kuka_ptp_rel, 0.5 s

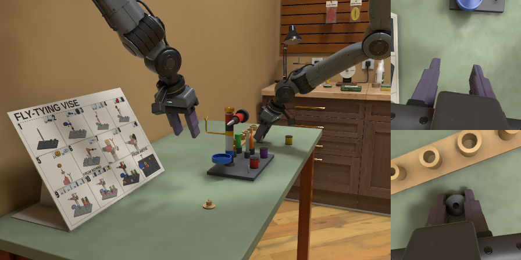R joints 13 23 -46 71 -21 -32 32, 468 -123 25, 39 27 -88, 58 -82 0, 26. L joints -24 88 -70 130 20 -20 25, 94 298 179, 26 -33 -91, -80 -60 0, 44. Torso joints 706. Base. Camera -839 594 424, 92 -32 -24, -33 -94 -3

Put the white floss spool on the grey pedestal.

R: PTP_REL {A1 -6.88, A2 6.79, A3 1.83, A4 18.94, A5 -2.93, A6 -8.27, A7 4.26}
R: GRIP(20.7)
L: PTP_REL {A1 -0.04, A2 0.06, A3 -0.04, A4 0.01, A5 0.07, A6 0.04, A7 -0.02}
